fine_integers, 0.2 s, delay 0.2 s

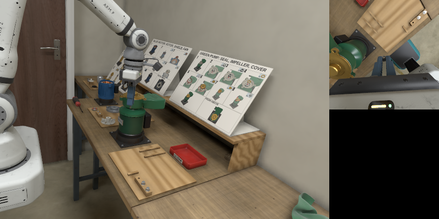R 470 18 1013, -1 -2 -100, -60 -80 2, 9. Camera 137 -709 1292, 52 78 -35, 85 -51 14
47010,1764,101269,29602,-9923,-42,887

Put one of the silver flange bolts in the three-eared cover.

48495,12087,104939,31211,-2496,-125,0
